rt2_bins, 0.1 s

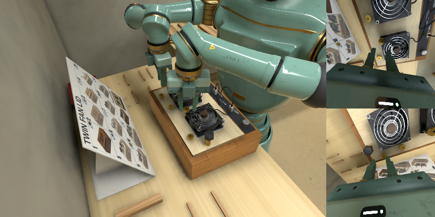R 457 -146 187, -1 -1 -100, 45 89 -1, 29. L 498 13 194, 0 0 -100, -70 71 0, 29. Base. Camera 843 323 660, -44 -55 -71, -74 67 -6

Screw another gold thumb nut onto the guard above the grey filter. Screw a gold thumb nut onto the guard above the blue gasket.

0 129 129 128 128 128 133 188 131 131 127 128 128 166 189 128 128 128
